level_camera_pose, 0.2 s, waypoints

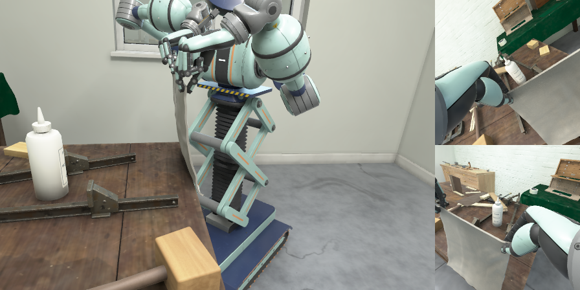R -112 137 891, 11 86 -49, -88 -14 -45, 0, tips 14 40 125, 17 52 126, 6 45 63, -10 43 56. L -52 137 664, -19 98 -3, 96 19 21, 0, tips 16 -48 124, 15 -62 125, 6 -45 62, -10 -43 56. Camera 1185, 2 37 93, 100 -6 0
R472534473511586451412486455000t500500500i500500500m500500500r500500500 L487534416481598497596519521000t500500500i500500500m500500500r500500500

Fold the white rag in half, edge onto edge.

R464538471509586450412483456000t506537480i508465479r500499500 L479539414477597495595523520000t504468482i507533483
